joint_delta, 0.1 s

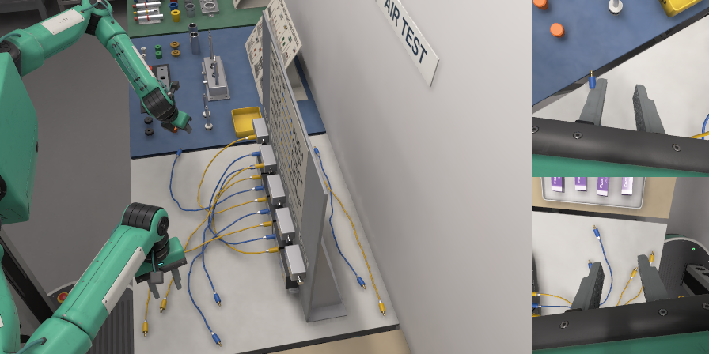R joints 102 71 -105 131 -97 91 -44, 433 -348 334, 5 -16 -99, -97 -25 -1, 40. L joints 72 58 -102 119 42 -85 122, 513 346 164, 30 36 -88, 77 -63 0, 32. Torso joints 832. Base. Camera 540 -935 1355, 13 64 -76, 98 -19 0

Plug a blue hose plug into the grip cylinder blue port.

L453497502479490488583500 B500500500
